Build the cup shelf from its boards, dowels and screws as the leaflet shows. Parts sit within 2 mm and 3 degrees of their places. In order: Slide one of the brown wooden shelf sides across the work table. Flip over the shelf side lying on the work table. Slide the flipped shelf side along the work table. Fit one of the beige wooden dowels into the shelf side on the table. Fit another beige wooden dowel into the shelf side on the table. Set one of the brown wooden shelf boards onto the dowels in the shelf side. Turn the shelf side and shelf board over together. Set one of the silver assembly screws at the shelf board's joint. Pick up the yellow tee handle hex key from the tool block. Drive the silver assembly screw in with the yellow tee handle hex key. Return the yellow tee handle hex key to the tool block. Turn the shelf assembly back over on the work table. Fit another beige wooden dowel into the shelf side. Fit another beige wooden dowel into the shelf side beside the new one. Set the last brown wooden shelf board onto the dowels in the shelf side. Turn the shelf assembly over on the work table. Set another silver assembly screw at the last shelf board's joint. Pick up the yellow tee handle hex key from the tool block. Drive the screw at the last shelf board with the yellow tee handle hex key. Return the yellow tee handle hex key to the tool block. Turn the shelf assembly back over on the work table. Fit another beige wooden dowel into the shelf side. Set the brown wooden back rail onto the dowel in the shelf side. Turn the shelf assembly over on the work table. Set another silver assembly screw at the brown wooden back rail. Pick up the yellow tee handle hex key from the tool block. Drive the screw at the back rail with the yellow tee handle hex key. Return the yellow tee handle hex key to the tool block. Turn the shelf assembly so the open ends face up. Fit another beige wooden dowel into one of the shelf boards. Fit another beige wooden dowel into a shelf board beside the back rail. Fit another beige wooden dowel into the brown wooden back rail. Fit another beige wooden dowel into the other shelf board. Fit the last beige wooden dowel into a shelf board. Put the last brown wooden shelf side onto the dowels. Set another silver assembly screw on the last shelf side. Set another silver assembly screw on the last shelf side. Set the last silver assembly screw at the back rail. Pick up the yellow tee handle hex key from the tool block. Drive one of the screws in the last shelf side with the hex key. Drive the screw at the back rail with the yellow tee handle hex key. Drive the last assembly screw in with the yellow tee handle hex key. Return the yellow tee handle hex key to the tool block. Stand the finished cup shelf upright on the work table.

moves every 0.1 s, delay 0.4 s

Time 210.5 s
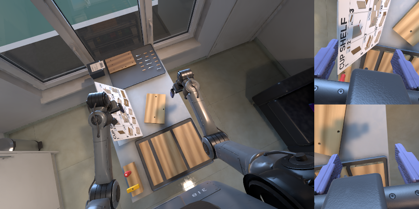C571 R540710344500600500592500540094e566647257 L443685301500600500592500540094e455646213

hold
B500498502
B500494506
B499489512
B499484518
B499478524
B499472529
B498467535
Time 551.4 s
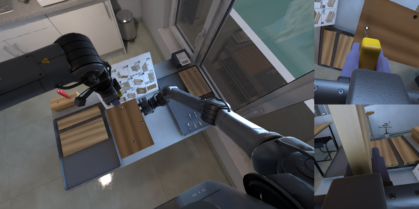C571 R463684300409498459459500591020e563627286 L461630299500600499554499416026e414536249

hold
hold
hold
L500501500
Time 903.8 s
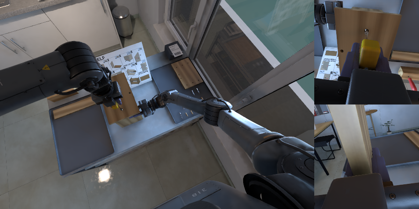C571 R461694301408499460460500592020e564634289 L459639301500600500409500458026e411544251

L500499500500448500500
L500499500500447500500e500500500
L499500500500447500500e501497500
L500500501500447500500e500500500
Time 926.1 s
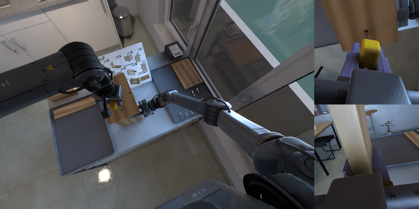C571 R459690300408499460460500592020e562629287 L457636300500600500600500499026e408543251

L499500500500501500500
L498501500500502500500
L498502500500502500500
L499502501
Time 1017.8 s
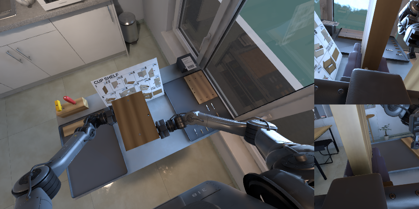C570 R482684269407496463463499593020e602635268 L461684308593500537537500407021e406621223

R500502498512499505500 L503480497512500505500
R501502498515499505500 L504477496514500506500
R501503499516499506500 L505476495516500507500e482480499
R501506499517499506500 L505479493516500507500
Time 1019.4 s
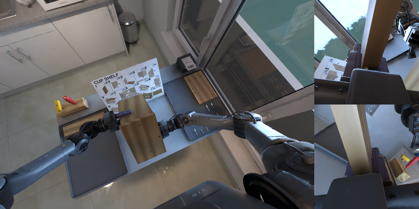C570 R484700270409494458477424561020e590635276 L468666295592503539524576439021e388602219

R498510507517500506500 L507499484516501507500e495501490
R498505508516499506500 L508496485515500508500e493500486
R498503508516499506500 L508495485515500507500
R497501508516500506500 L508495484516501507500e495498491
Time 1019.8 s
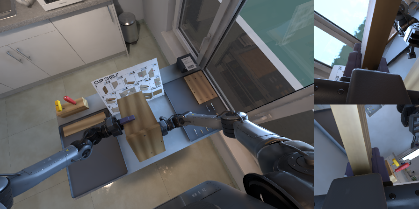C570 R483710273410495457486409539020e579637277 L472669289592504540514591460021e388603218

R497500509517500506500 L508495484516501508500e495500488
R498498508517499507500 L509496483516500508500
R498497508517499507500 L508498483516500508500e498500491
R498497509517500506500 L508499485516500507500
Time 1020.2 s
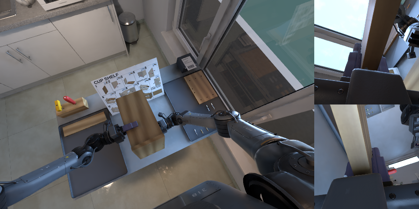C570 R483712276411496455497401515020e573637278 L476668281591504541503599484021e386602213

R498496508516500506500 L508500485515500507500e499503492
R497495508516500506500 L508501485515500508500e498505488
R497493508517499507500 L508501484516500508500
R498492508517499507500 L508501484517500508500e500504492
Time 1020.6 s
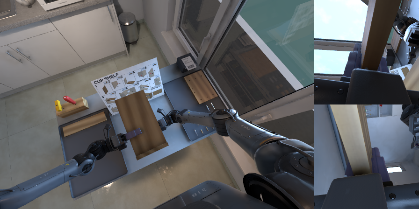C572 R483713279411497455509401489020e573638278 L482669272591504541491599510021e385604209

R499491508517500507500 L508502485516501508500e501506489
R500490507516500506500 L508502486516501507500
R499489506516499506500 L507503486515500507500
R499490506517499507500 L508506487516500508500
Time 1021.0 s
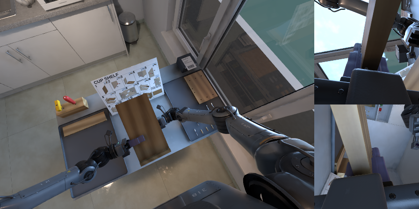C572 R482711282411498454519408465020e574636281 L486670265591504542480592534021e385605205

R499491506517499507500 L508510487516500508500e505510493
R500493505517500507500 L507513488516500508500
R500494504517500507500 L507516488516500508500
R500496504517499507500 L506518490516500508500
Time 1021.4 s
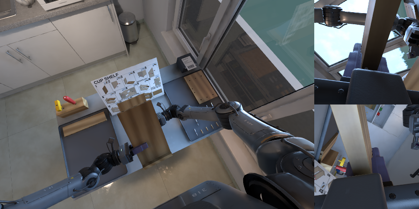C572 R482707285411500454529422444020e577633284 L489672258590503543471578556021e386608201

R501497503516499506500 L506519491515500508500
R502500502516500506500 L506522492515501507500
R503503501517500506500 L506527492516501508500
R503506500517501507500 L506531493516501508500
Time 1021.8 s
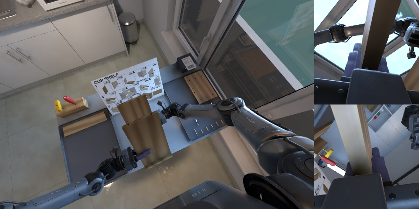C570 R479703288411502454537444426020e576629289 L491677253590502544462557573021e388612200

R503509499517501506500 L504534494516502508500
R503508498516501505500 L503533495515502507500
R503507498514501504500 L502530497513501506500
R503506498510500503500 L501522499509501505500
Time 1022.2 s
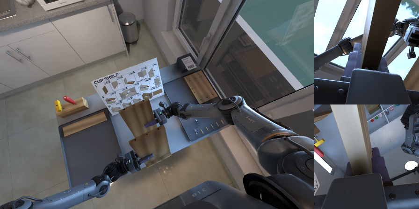C570 R480702289411503455542468415020e577629290 L494688249590500544458532585021e394620200

R501504498507500502500 L500515500506501504500
L499507501
L500501502500500502500
hold
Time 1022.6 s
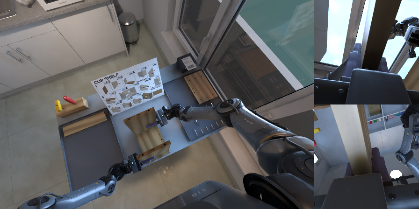C570 R482706288409505458542493409020e576631288 L495702246591498542458507591021e405631200

hold
R499502499 L499502501
R499503499501499499500 L499504501
R499504499 L499505501
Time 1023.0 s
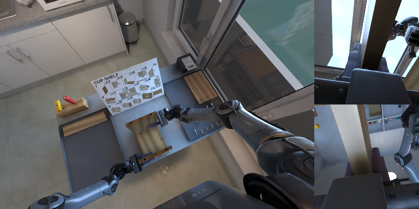C570 R482707288409505459541500409020e576632287 L496707245591499541459500591021e409633200

R499505499 L499505501499499501500
R499505499 L499504501
R499503500 L499503501499500501500
R499502501 L499502502
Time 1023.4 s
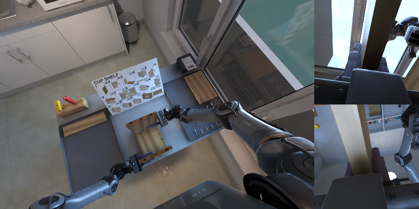C570 R482708288409504459541501409020e575632286 L496708245591499541459500591021e409634199

R499502501 L499502502
R499502500 L499502501
R499502500 L499502501
R500503500 L499503501
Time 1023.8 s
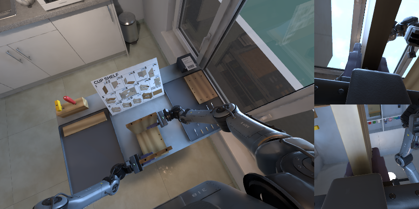C570 R482710288409504459541501409020e573634284 L496710245591499541459500591021e411635198

hold
R500504500
L499503500
hold
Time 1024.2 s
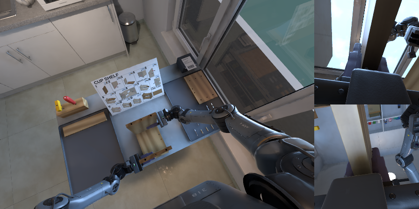C570 R482711288409505458542501409020e572634283 L495710245591499542458500591021e412635198

hold
R500503500
hold
R500502500 L499502501
R500502500500500500522 L498502501500500501527
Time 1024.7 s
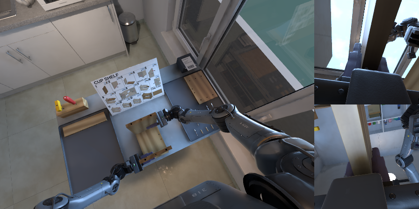C570 R482711288409505458542501409020e572634283 L495710245591499542458500591021e412635198

L498501501
R501501500
R505501502 L498500501
R511500504 L497500500
R521499509 L493501495
R529499513 L485501492
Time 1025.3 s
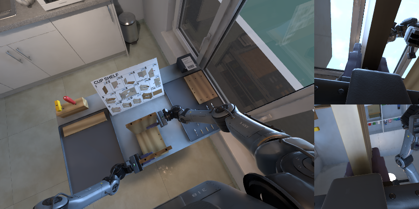C570 R482711288409506458542501409020e572634284 L495710245591500542458500591021e411635198

R537499517 L473500487
R541499518500501500484 L464500483
R541499517500503499500 L460501484499500501500
R539499514499505498500 L462501488499500503540
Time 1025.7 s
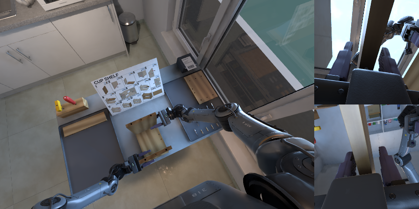C570 R489711291409506458542501409042e575633284 L493710244591500542458500591048e410635198

R538497511498509497500 L468500496498500506540
R539496507498513495500 L475499503496501509540
R540497506498515494500 L479501510494500513540
R539498506498516494500 L480502513493500515540e474467515
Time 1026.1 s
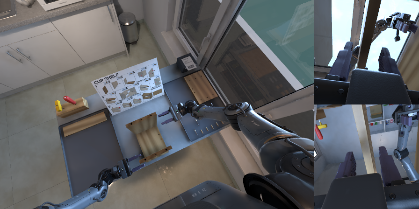C570 R506710298408507461539500408041e584632285 L477710238591502542458500591048e404631193

R537497505498516495500 L480501512493500515540
R537497505498515495500 L481500511493500515500e479469506
R538498505498515494500 L481500512493501515500e481471501
R539498505498516494500 L479500512493501515500
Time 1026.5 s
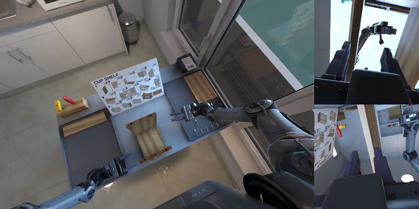C570 R524709302403514480519495402026e602625284 L466711240589520541458499591062e394621196

R539498505498516494500 L479500512493500516500e487476501
R539499505498516494500 L479500512493500516500e489479498
R537502504498516494500 L479500512493501515500e491483499
R535504504498515495500 L480500512493501515500
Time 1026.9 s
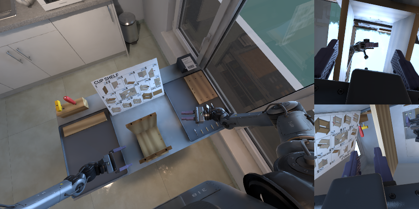C570 R541708304403522503495491400026e617617280 L457711245582544538458500591094e384608198

R536508504498515495500 L479501513493500515500
R538511504498516494500 L478501516494500515500
R538513502498516494500 L476505520493500516500
R538512502498516494500 L475508522493500516500
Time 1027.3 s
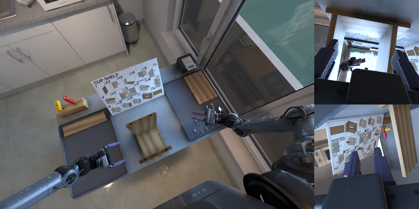C572 R560709305409532527469490406026e630611272 L449712250569566530460500592094e380599199

R537511501498516495500 L475509524493500515500
R536511501498516495500 L476509523493500515500
R537512500498516494500 L477509524494500516500e511504524
R538511501498516494500 L476510524493500516500
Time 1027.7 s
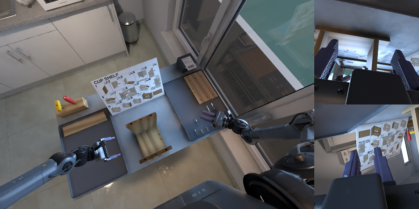C572 R577714306421541546446491416026e634610267 L439713258551583523460500592094e379593205

R537512501498515494500 L476510523493501516500
R534512503498514494500 L475508525493501516500
R531515506498514495500 L476507523493500514500
R527517509499514495500 L479506521495500513500
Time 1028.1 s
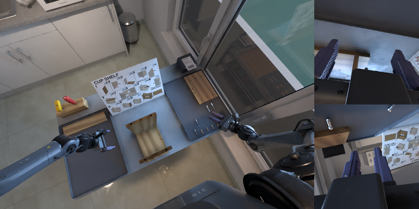C572 R594719306438548562427494432026e636611261 L428718268530594514460499592094e383593216

R519519510499511496500 L484505515496500510500e517507518
R512520510499508497500 L490503509497500506500
R506516508499505498500 L496501504499500503500
R502510504499503499500 L499500501
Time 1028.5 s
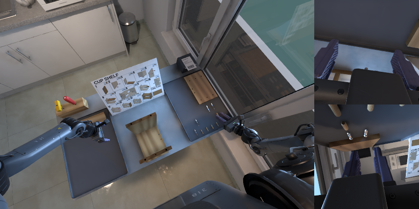C570 R606724311456555572414498449026e635611260 L415720279508600504460500592094e390593230

R501507502
R500504500500500499500
R500502500
hold
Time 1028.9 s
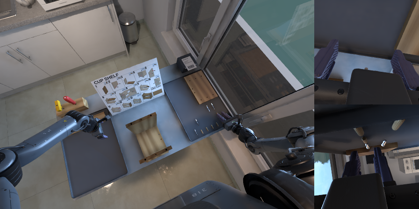C572 R613733312467557575409501459026e633619255 L414722282500600501461500592094e397596236

R500500500
hold
hold
hold
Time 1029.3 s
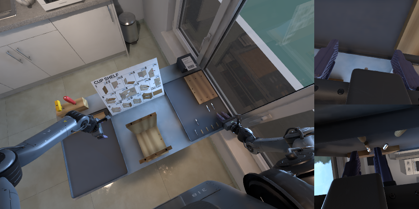C572 R614734312468557575408502460026e631620255 L414722282500600501461499592094e397596236

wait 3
R500501500
R500502500
R499503500500500501500 L500500499
R498504499
R498504499499500501500 L500500500
R499504499
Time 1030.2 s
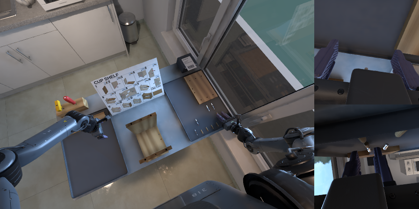C572 R614734312468557575408502460026e631621255 L414722282500600501461499592094e397596236

hold
R500502499
R500501500
R500501500
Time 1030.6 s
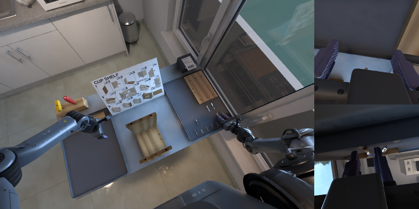C572 R613736312467557575408500460026e630622254 L414722282500600501461499592094e397596236

R500501500
R500502500
hold
R500500500
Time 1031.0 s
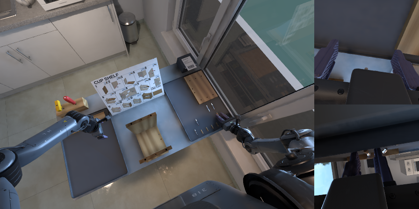C572 R613737312467557575408500460026e629623254 L414722282500600501461499592094e397596236

hold
hold
hold
hold
hold
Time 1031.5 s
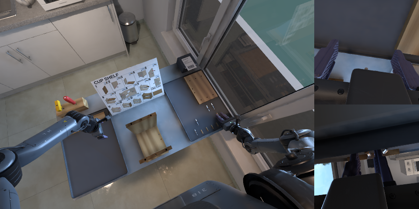C572 R613737312467557575408500460026e629623254 L414722282500600501461499592094e397596236

R500500500500500500494
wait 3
R499500500500500500494
hold
R500500500500500500495
hold
R500500500500500500497
hold
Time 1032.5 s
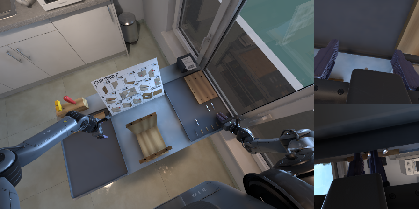C572 R613737312467557575408500460015e629623254 L414722282500600501461499592094e397596236

R500500500
R500500500500500500497
hold
hold
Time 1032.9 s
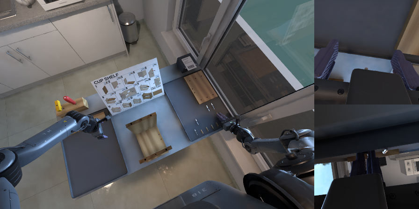C572 R613737312467557575408500460007e629623254 L414722282500600501461499592094e397596236

R500496500
R499492500
R497486498498501501500
R492482496494503502500
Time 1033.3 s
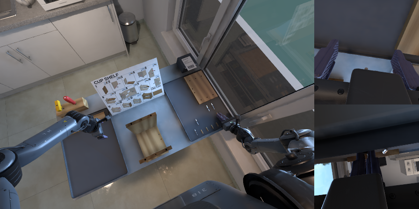C572 R613737312467557575408500460006e629623254 L414722282500600501461499592094e397596236

R487482494491506502500
R481483491489507503500
R477485488487508503500
R477486489486508503500
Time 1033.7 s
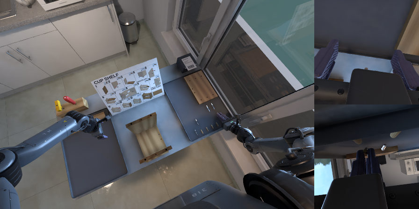C572 R612734311467558574408499460006e632619256 L414722282500600501461500592094e397596236

R474489490486508504500
R472493490485509504500
R470495492485509504500
R469495493486509504500
